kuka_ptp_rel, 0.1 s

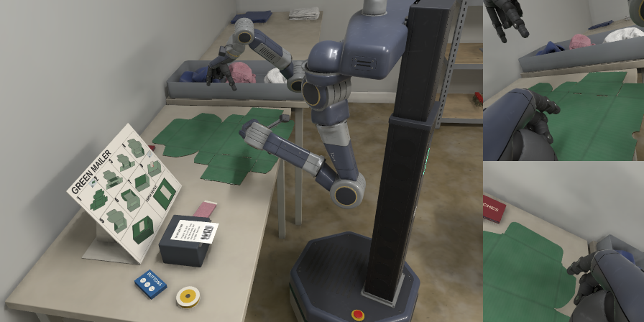R joints -9 62 -31 81 8 -105 37, 571 7 232, 0 0 -100, 100 0 0, 72, tips 15 -12 123, 15 105 124, 6 43 75, -10 40 66, -22 39 60. L joints -25 -15 35 123 62 -75 -31, 358 92 94, 6 -52 -85, -80 49 -36, 72, tips 15 12 123, 15 -105 124, 6 -44 75, -10 -40 67, -22 -39 60. Torso joints 544. Base. Camera -253 1123 812, 47 -69 -56, -85 -52 -8

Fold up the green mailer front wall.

R: PTP_REL {A1 -0.01, A2 0.05, A3 0.01, A4 0.00, A5 0.01, A6 -0.04, A7 -0.01}
R: GRIP(71.8)
L: PTP_REL {A1 3.72, A2 2.57, A3 -5.24, A4 -0.42, A5 -1.08, A6 -1.19, A7 0.72}
L: GRIP(71.4)
